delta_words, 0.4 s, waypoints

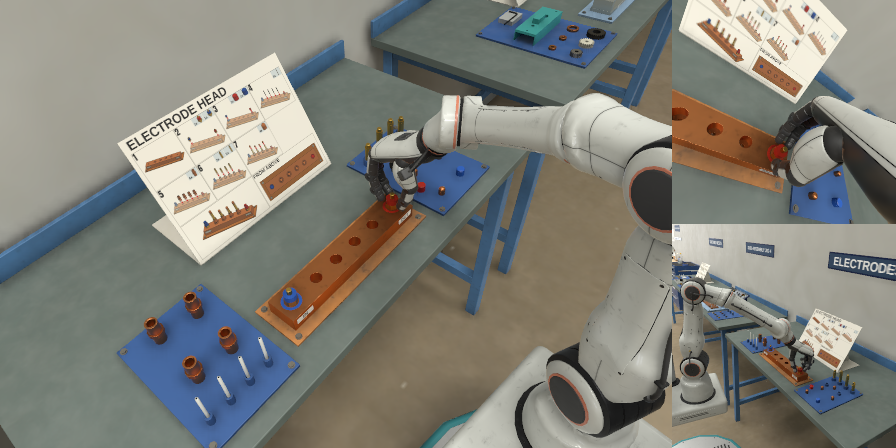R 69 764 775, 0 100 1, -64 -1 77, 29, tips 21 42 176, 34 92 178, 9 91 178, -14 57 93, -30 56 85. Base. Camera 826, -5 73 68, 100 7 0

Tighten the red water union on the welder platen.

R right 1 ccw 20 open 1t500500500i500499500r500500500l500500499 B500500500
